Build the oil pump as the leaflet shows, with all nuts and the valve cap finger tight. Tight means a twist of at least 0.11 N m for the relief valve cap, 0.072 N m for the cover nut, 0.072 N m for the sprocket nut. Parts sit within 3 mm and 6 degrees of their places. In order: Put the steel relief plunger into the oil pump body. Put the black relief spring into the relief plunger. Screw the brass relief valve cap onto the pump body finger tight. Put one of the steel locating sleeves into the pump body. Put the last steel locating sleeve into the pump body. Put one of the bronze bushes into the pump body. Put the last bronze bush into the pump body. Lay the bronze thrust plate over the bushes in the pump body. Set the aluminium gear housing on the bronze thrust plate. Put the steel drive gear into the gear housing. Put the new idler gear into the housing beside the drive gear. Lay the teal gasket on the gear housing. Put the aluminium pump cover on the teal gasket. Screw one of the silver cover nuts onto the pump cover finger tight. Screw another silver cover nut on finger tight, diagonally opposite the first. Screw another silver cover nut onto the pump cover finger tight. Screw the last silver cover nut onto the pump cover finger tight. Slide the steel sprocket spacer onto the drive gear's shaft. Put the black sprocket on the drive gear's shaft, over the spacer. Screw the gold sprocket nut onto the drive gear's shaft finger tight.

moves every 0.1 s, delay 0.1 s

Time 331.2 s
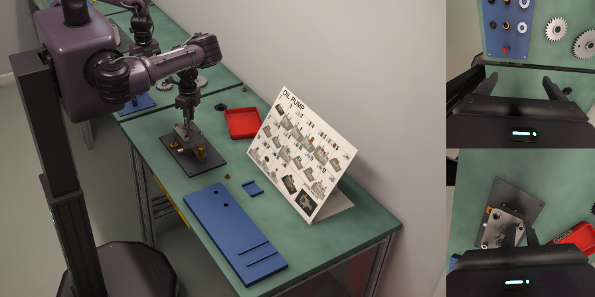C540 R464801648500600500527500596021e481689589 L418780705500600500587500550098e348689712

R500499498500442500500e492489508
R500499498500442500500e495496505
R499499498500442500500e500500501
R499499499501442500500e499502501
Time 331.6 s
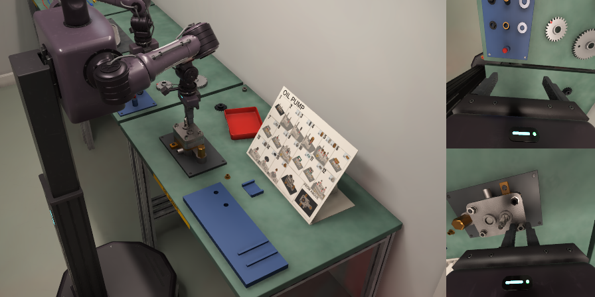C540 R464801648500600499442500581021e480685591 L418780705500600500587500550098e348689712

R500500498501442500500e500502500
R499499498500442500500e498502502
R499498499500442500500e497501503
R499499499500441500500e500501501
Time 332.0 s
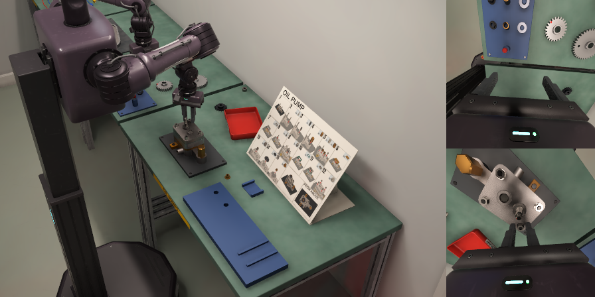C540 R464801648500600500401500517021e480685591 L418780705500600500587500550098e348689712

R500499499500441500500e501502500
R500500498500442500500e501503500
R500500498500443500500e497500503
R500499499500450500500e498499502
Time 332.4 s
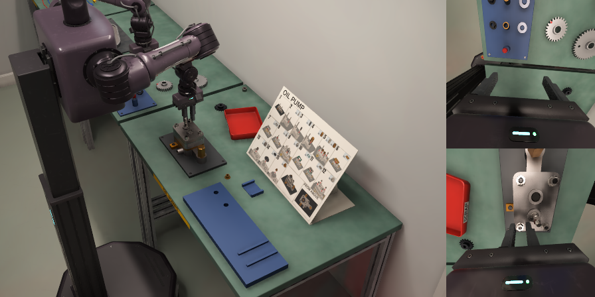C540 R464801648500600500426500433021e480686591 L418780705500600500587500550098e348689712

R499499498500460500479e500506500
R499499498500477500500
hold
hold
